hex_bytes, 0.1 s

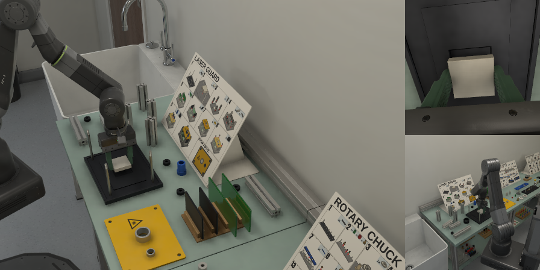R -279 997 1288, 0 100 0, -90 0 -43, 56. Base. Camera 1923, -1 57 82, 100 1 0

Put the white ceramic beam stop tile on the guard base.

7FE7F7808800800800961800800800
